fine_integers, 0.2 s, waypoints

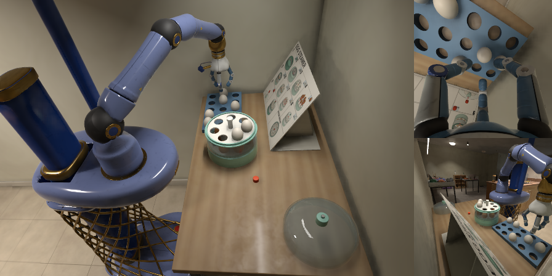R 339 529 120, 0 -1 -100, 1 100 -1, 45, tips 0 -31 146, 27 15 147, -27 15 147. Base. Camera 518 -543 780, -20 72 -67, 98 15 -13
33877,52929,11974,-79,-31399,110,4546,0,-3067,14637,2656,1531,14657,-2685,1520,14662,0,0,0

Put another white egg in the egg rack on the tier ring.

33881,53252,8960,-32,-31422,11,4561,0,-3074,14635,2667,1531,14651,-2690,1531,14657,12,-22,0
